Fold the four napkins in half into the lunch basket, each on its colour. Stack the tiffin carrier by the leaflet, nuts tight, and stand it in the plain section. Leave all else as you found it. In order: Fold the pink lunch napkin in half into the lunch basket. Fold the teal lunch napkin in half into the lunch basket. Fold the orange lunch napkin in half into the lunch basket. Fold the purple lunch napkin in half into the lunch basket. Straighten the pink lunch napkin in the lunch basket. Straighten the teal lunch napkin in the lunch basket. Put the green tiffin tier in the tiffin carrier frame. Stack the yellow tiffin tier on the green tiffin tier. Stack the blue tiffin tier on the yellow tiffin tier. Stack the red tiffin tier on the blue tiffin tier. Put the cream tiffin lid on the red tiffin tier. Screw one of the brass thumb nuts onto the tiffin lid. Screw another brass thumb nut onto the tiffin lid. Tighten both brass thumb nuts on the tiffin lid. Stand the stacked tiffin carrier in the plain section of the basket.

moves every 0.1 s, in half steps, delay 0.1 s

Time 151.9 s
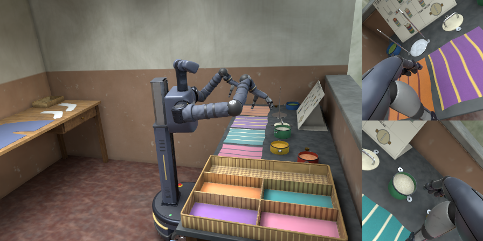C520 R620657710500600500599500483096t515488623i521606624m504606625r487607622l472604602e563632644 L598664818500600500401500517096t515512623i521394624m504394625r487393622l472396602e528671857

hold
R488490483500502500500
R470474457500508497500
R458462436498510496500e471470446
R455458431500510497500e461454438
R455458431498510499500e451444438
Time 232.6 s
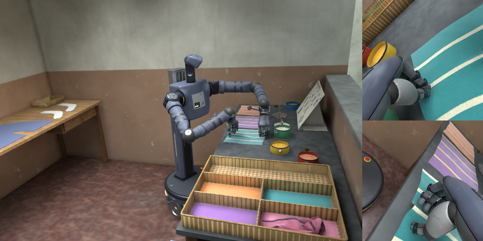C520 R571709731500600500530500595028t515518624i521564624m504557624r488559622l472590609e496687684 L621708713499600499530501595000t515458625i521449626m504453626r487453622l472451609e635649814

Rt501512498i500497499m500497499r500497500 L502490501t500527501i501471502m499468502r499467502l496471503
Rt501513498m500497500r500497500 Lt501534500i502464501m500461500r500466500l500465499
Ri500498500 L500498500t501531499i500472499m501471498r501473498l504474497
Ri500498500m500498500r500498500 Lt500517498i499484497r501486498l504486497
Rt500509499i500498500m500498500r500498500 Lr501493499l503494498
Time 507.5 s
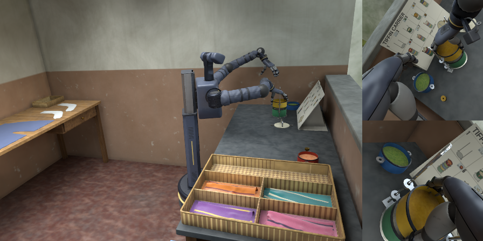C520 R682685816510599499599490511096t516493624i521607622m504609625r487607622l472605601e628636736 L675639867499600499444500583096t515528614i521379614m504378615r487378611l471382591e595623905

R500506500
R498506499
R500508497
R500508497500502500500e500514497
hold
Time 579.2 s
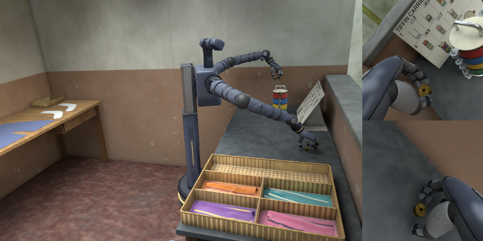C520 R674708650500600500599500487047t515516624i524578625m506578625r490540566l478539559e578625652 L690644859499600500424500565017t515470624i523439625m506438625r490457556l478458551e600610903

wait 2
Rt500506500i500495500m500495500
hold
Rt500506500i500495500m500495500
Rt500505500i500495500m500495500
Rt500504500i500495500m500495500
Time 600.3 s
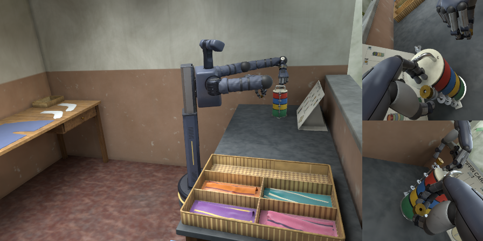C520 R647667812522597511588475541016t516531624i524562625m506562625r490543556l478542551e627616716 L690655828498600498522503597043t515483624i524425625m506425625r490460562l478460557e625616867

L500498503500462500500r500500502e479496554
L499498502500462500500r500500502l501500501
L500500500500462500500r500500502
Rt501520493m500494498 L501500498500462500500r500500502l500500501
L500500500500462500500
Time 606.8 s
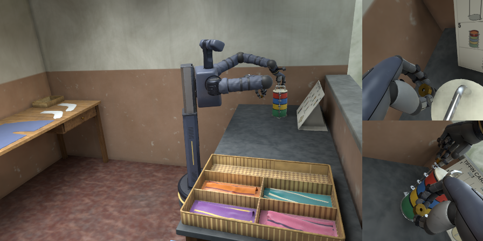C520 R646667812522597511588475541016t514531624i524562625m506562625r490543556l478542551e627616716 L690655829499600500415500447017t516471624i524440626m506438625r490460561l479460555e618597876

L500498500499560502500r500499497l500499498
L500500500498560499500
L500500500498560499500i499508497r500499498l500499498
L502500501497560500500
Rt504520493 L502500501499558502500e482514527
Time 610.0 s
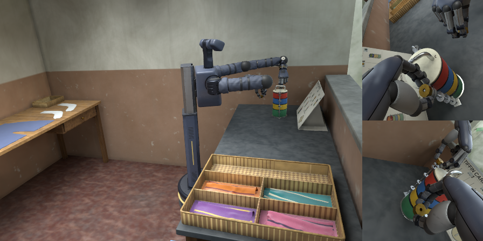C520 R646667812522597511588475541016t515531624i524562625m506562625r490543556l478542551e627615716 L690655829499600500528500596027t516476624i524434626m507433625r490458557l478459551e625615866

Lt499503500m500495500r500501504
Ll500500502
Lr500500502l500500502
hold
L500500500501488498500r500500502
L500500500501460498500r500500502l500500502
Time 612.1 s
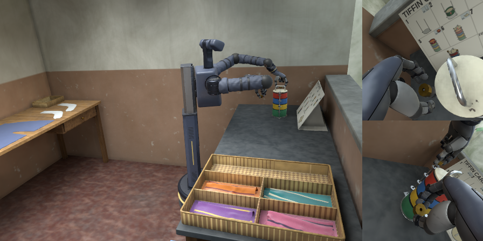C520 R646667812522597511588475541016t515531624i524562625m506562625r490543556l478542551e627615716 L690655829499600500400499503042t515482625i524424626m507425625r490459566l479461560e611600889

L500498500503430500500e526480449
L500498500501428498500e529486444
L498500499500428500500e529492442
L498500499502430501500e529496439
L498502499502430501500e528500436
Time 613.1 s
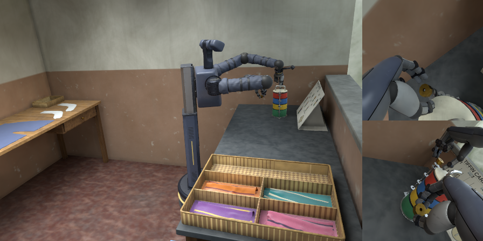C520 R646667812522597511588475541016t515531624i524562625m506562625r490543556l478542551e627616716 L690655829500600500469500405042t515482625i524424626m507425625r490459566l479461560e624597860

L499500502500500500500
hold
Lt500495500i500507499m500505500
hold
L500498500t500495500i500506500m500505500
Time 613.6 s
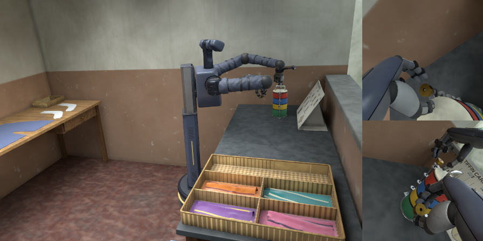C520 R646667812522597511588475541016t515531624i524562625m506562625r490543556l478542551e627615716 L690655829499600500472500404041t515481625i524426626m507425625r490459566l479461560e624598859

Lt500495500i500505500m500505500
Lt500496500i500504500m500505500
Lt500495500i500506500m500505500
Lt500495500i500505500m500505500
Lt500495500i500505500m500505500
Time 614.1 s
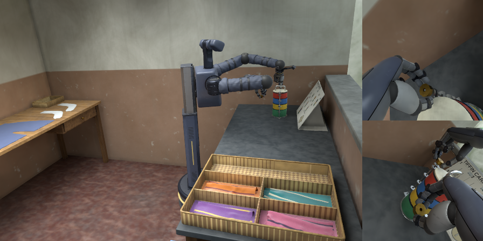C520 R646667812522597511588475541016t515531624i524562625m506562625r490543556l478542551e627615716 L690655830499600500472500404024t515474625i524435625m507434625r490459566l479461560e624598859

Lt500500499i500506500m500505500
Lt500497499i499502499m500501499
Lt500491497i499504498m499503498r500500499l500500499
Lt501484496i498505498m499504498r500500497l500500497
L498500499500510500500t501483496i499506498m499506498
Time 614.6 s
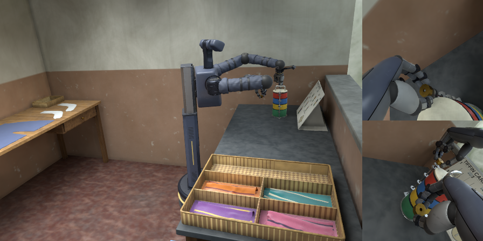C520 R647667812522597511588475541016t515531624i524562625m506562625r490543556l478542551e627615716 L690655830499600500472500404020t515473624i524439625m507438625r490459566l479461560e624598859

L500500500500534500500i499507498m500506498r500500497l501500497
L499500502500554500500t501486496r500500497l501499498
L499500502498560499500l501499498
L500500500497560500500r500500497l500500498e477492553
L500500500500560500500e477494550
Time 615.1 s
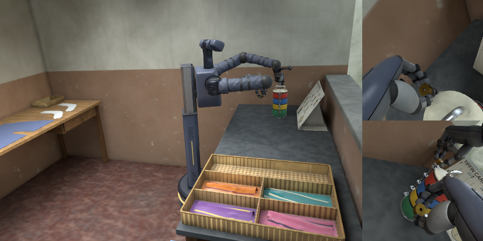C520 R646667812522597511588475541016t515531624i524562625m506562625r490543556l478542551e627615716 L690655829499600500442500419018t516470624i524438625m506437625r490459561l479460555e621597868

L500500500500560500500t500486496r500499497l500500498e477500550
L500500500499560502500e476506552
L500500500497560500500e475508549
L500500500498560499500r500499498l500499498
L500500500498560499500
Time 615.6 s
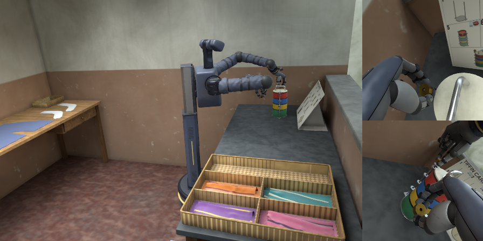C520 R646667812522597511588475541016t515531624i524562625m506562625r490543556l478542551e627615716 L690655829499600500407499462017t516470624i524439625m506437625r490459558l479460553e615597881

L500500500500560500500
L501500498500560500500
L501500498499560502500
L500500500497560500500e488516523
L500500500498560499500
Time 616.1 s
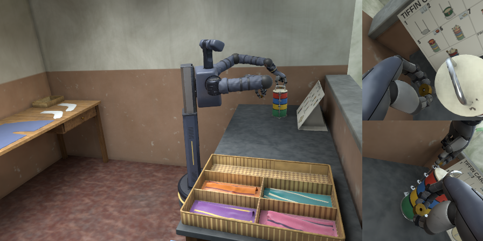C520 R646667812522597511588475541016t515531624i524562625m506562625r490543556l478542551e627616716 L690655829499600501402499517017t515470624i524439625m506437625r490458556l478459551e610602891

L501502498500560500500
L501502498500560500500
L498502499500560500500
L498502499500560500500
L500502497499562502500
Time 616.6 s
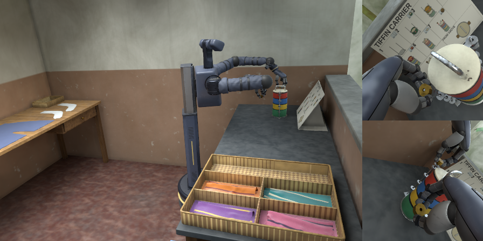C520 R646667812522597511588475541016t515531624i524562625m506562625r490543556l478542551e627615716 L690655829499600501425499566017t515471624i524439625m506438625r490458556l478459551e610608893

L498502499499562502500
L498502499500562500500
L500502497500560500500e529510459
L500502497500560500500e533504450
Rt504520493m500492496 L498500499500560500500
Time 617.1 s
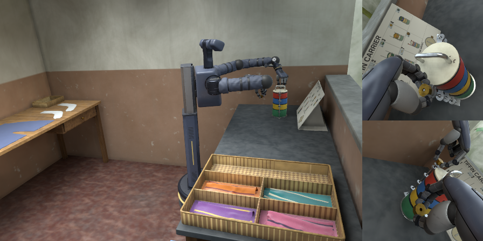C520 R646667812522597511588475541016t515531624i524562625m506562625r490543556l478542551e627615716 L690655829499600500472500596017t515471624i524439625m506438625r490458556l478459551e616614886

L498502499500562500500
L500500497500562500500
L498500496502550501500
L498500496502526501500
hold
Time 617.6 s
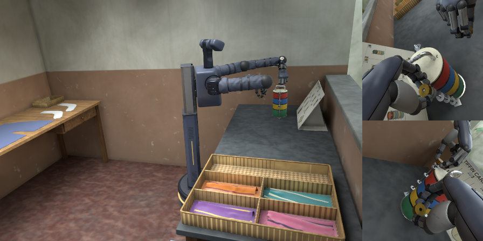C520 R646667812522597511588475541016t517531624i524562625m506561625r490543556l478542551e627615716 L690655829499600499525501597017t515471624i524440625m506438625r490458556l478459551e625615868

hold
Lt500488497i499504499m500504498r500499500l500499500
Rt501520493 Lt500496499i500502499m500502499
Lt500501500i500499500m500499500r500501500l500501500
Lt500502500i500498500m500498500r500501500l500501500
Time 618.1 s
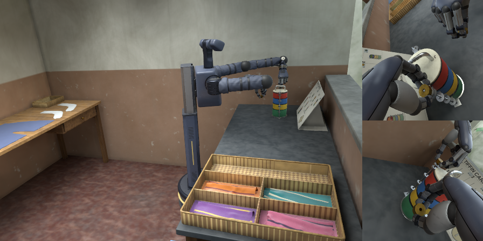C520 R646667812522597511588475541016t516531624i524562625m506562625r490543556l478542551e627615716 L690655829499600499528501596018t515472625i524440625m506438625r490457556l478458551e625615866

Lt500502500i500496500m500496500
Lt500503500i500495500m500495500
Lt500510499i500487500m500489500r500501502l501500501
Lr500501506l501501505
Lt500505500
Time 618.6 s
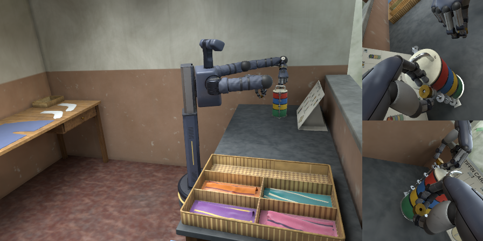C520 R646667812522597511588475541016t516531624i524562625m507562625r490543556l478542551e627615716 L690655829499600500528501596035t515480624i524430625m506429625r490459557l478459552e625615866

Lm500497500
L500500500501496498500t500498500r500500502l500500502
L502500501501474498500r500500502l500500502
L500500503500448500500t500499500r500500502e469500574
L498498503500432500500r500500502l500500502e459496587
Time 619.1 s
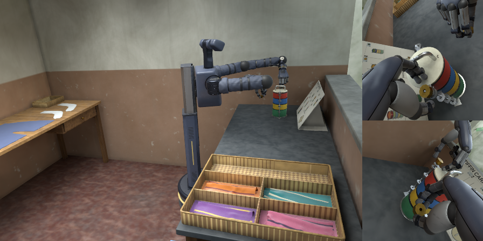C520 R647667811522597511588475541016t516531624i524562625m507562625r490543556l478542551e627615716 L690655829499600501515499599042t515482624i524425625m506425625r490459563l478460557e624615870

L499498502500428500500r500500502e459494577
L498498499498430499500l500501502e461488565
L498502499500430500500
L500500500500430500500
L500500500500430500500
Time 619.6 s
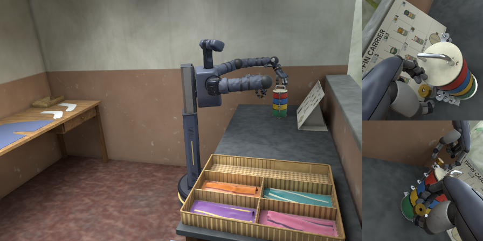C520 R646667812522597511588475541016t516531624i524562625m507562625r490543556l478542551e627616716 L690655829499600501452499588042t515482624i524425625m506425625r490459566l478461560e614612888

L500498500498430499500
L501498498501430498500e486460509
L500498500500428500500e491456498
L501498498500428500500e498460489
L500500500500430500500e507468480
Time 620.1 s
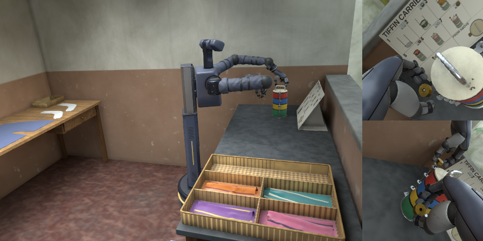C520 R646667812522597511588475541016t516531624i524562625m507562625r490543556l478542551e627615716 L690655829499600500409499541042t515482624i524425625m506425625r490459566l478461560e609604893

L500498500500430500500
L499500502500428500500
L500498500501428498500
L500498500502430501500e526478449
L500500500502430501500e528480443
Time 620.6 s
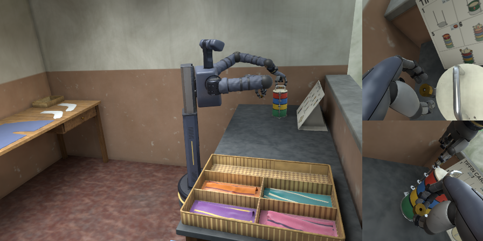C520 R646667812522597511588475541016t516531624i524562625m507562625r490543556l478542551e627615716 L690655829500600500403500477042t515482624i524425625m506425625r490459566l478461560e612597886

L501500498502428501500e529488442
L500500500502428501500e530494437
L498500499500430500500e527498438
L498500499500430500500e526504439
L498500499502430501500e525508436
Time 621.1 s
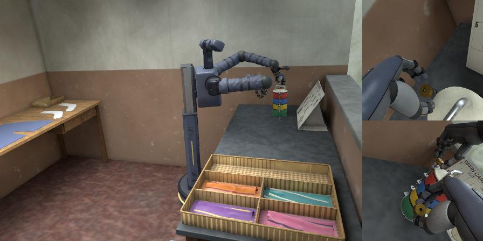C520 R646667812522597511588475541016t516531624i524562625m507562625r490543556l478542551e627616716 L690655830500600500437500422042t515482624i524425625m506425625r490459566l478461560e619594870

L498500499502434501500e523512437
L498502499502458501500
L500500500500484500500
hold
hold
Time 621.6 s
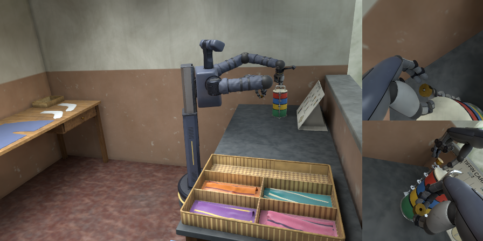C520 R647667812522597511588475541016t516531624i524562625m507562625r490543556l478542551e627616716 L690655829499600500472500404042t515482624i524425625m506425625r490459566l478461560e624596859

Lt500497500i500502500m500502500
Rm500493498 Lt500495500i500504500m500504500
hold
Lt500496500i500504500m500504500
Lt500496500i500504500m500504500
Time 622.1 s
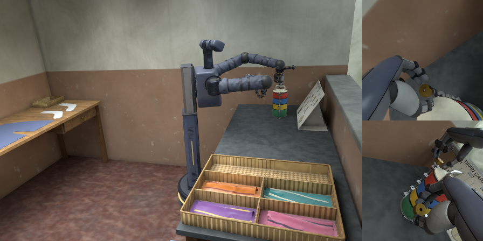C520 R646667812522597511588475541016t515531624i524562625m507562625r490543556l478542551e627616716 L690655829499600500472500404034t515478624i524429625m506428625r490459566l478461560e624596859

Lt500496500i500504500m500504500
Lt500496500i500504500m500504500
Lt500496500i500504500m500504500
Lt500496500i500504500m500504500
Lt500501500i500504500m500504500
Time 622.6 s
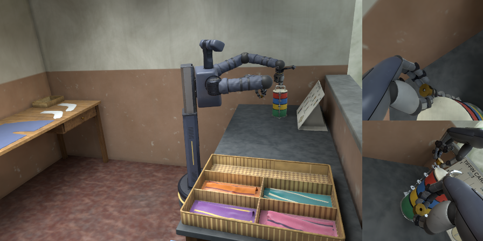C520 R646667812522597511588475541016t515531624i524562625m507562625r490543556l478542551e627616716 L690655829499600500472500404023t515473625i524435625m506434625r490459566l478461560e624596859

Li500504501m500504501
Li500504500m500504500
L500500500500502500500i500505500m500499500
L498500499500522500500t500497499i499502499m500502499
L500500497500546500500t500491498i499504499m500504499r500500499l501499499
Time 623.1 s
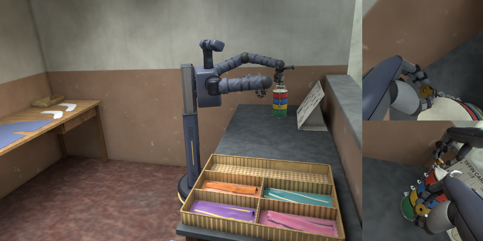C520 R646667812522597511588475541016t515531624i524562625m507562625r490543556l478542551e627616716 L690655830499600500470500405021t515474625i524439626m506437625r490459566l478461560e624596859

L498500499500558500500t500488497i499506498m500506498r500500497l501499497
L498500499500560500500i499507498e479490552
L500500500500560500500t500490498r500500497l501500497e479490552
L500498500499560502500t500489498i498507498m500506498r500500497l500500498e477496553
L498498499497560500500t500487497i498508498l500500498e475504554
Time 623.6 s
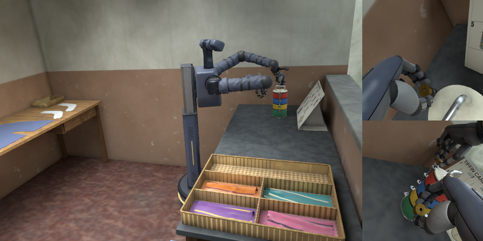C520 R646667812522597511588475541016t515531624i524562625m507562625r490543556l478542551e627615716 L690655829499600501425500434018t516472624i524439626m506439625r490459562l479461556e619594871

Ri497487495m499492496 L498500499498560499500t500486496i498508497m499507497r500500497l500500498e474508551
L498500499498560499500i499508497l500499498e475510549
L498500499500560500500r500499497l500499498
L497500500500560500500l500499498
L499500502497560500500
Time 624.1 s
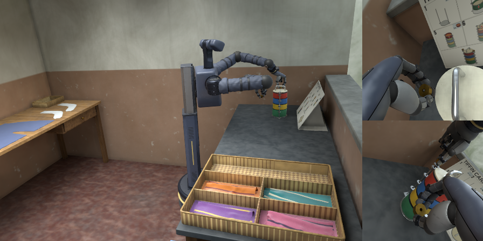C520 R646667812522597511588475541016t515531624i524562625m506562625r490543556l478542551e627615716 L690655829499600501401499484017t516471624i524439625m506439625r490459558l479460553e613596884

L499500502497560500500r499499498l500499498
L499500502499558502500
L498500499499558502500e491518518
L498500499500560500500e495520514
L497500500498560499500e498526509
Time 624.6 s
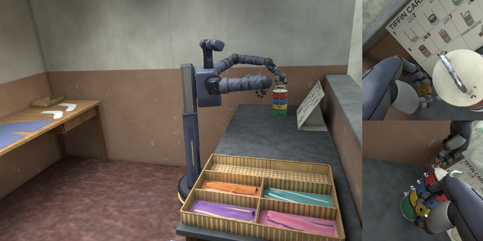C520 R647667812522597511588475541016t515531624i524562625m506561625r490543556l478542551e627615716 L690655829499600501408499539017t515472624i524440625m506439625r490458556l478458551e609602892

L497500500497560500500e502530504
L497500500499560502500
L498500499500562500500
L500500500500562500500
L500500500500560500500
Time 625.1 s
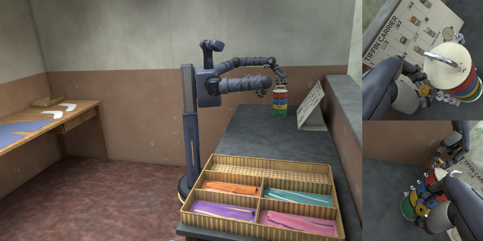C520 R646667812522597511588475541016t515531624i524562625m506561625r490543556l478542551e627616716 L690655829499600500443499582017t515471624i524440625m506439625r490458556l478458551e611609892

L500500500500560500500
L500502500500560500500e531510456
L500502500500560500500e533504447
L498500499500560500500e533504440
L500500500500560500500e537504428
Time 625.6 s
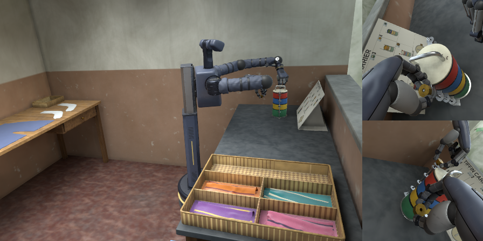C520 R646667812522597511588475541016t515531624i524562625m506561625r490543556l478542551e627615716 L690655829499600500494500600017t515472624i524440625m506439625r490458556l478458551e618614881

L500500500500558500500e536498419
L498500499500538500500
hold
hold
hold
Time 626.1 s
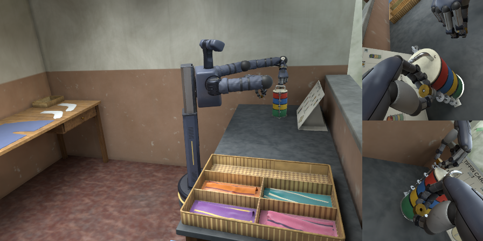C520 R646667812522597511588475541016t515531624i524562625m506561625r490543556l478542551e627616716 L690655829499600499528501596017t516472624i524441625m506439625r490458556l478458551e625614867

hold
Lt499486496i499506498r500499500
L500500500500502500500
L503500500
Rt501521493m501493498
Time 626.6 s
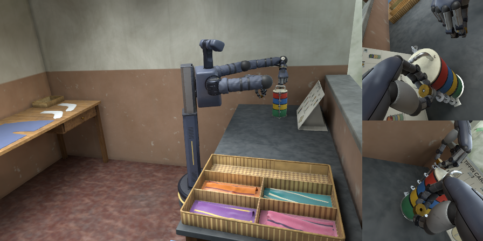C520 R646667812522597511588475541016t515531624i524562625m506561625r490543556l478542551e627615716 L690655829499600500529501596017t515472624i524440625m506439625r490457556l478458551e625614867

hold
L501502498
hold
Lt499492498i499503499m500504499
Lt500499500i500501500m500501500
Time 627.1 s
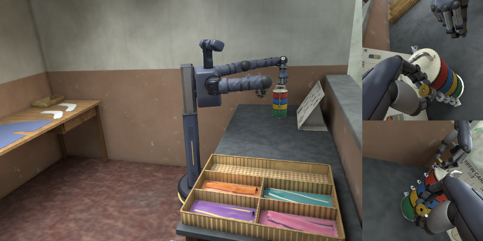C520 R646667812522597511588475541016t513531624i524562625m507563626r490543556l478542551e627615716 L690655829499600500528501596017t515472624i524440625m506439625r490457556l478458551e625614866

Rt504520493m500492496 Lt500501500i500499500m500499500
Lt500502500i500497500m500497500
Lt500503500i500496500m500496500
Lt500507500i500490500m500491500r500501502l500501501
Lt500510500i500488500m500489500l500501503
Lt500506500r500502506l500501503
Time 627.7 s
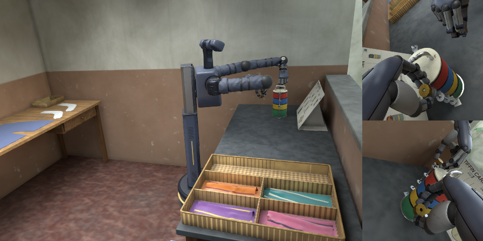C520 R647667812522597511588475541016t514531624i524562625m507562625r490543556l478542551e627616716 L690656829499600500528501596027t515477624i524435625m506434625r490458557l478459551e625614866

Lt499502500r500501504l501501505
Li499498500
L500498500503486500500r500500502l500500503
L500498500503458500500r500500502l500500502
Rt504521493 L499498502500438500500m501499500r500500502
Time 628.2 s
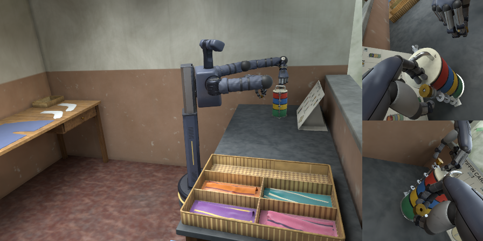C520 R647667812522597511588475541016t514531624i524562625m507562625r490543556l478542551e627615716 L690656829499600501525500597042t515482624i524425625m506425625r490459562l479460557e625614867

L499500502498430499500r500500502l500500501e459496584
L500498500498430499500r500500502l500500501e459486571
L498498499498430499500
L498498499500430500500r500500501
L500498500500430500500l501501501
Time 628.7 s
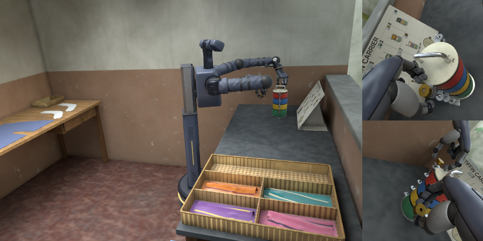C520 R646667812522597511588475541016t515531624i524562625m507562625r490543556l478542551e627616716 L690656829499600501464499593042t515482624i523425625m507424625r490459565l478460559e615613887

L500498500501428498500
L500500500500428497500e481458516
L500498500498430499500e486456505
L500498500500430500500e495460494
L500500500500430500500e503466482
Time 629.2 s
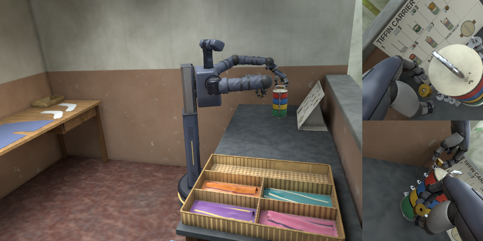C520 R646667812522597511588475541016t515531624i524562625m507562625r490543556l478542551e627615716 L690655829499600500415499552042t515482624i523425625m507424625r490459566l479461560e609603893

L500500500500430500500e509468474
L500500500500428500500e517472468
L501498498500428500500e523474460
L501498498502430501500e525478454
L500500500502430501500e527484448
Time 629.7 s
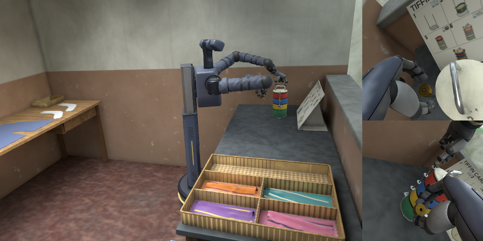C520 R646667812522597511588475541016t515531624i524562625m507562625r490543556l478542551e627615716 L690655829499600500401499490042t515482624i523425625m507424625r490459566l479461560e611595886

L500500500502428501500e528488443
L498500499500428500500e527492440
L498500499500430500500e527496438
L498500499502430501500e527502435
L500500500502430501500e527506435
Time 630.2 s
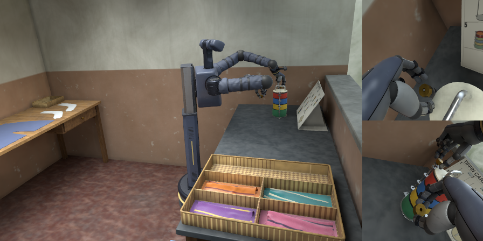C520 R646667812522597511588475541016t515531624i524562625m507562625r490543556l478542551e627616716 L690655829499600500428499431042t515482624i523425625m507424625r490459566l479461560e618593871

L501500498502430501500
L498500499502444501500
L498500499500472500500
hold
L499498502500500500500
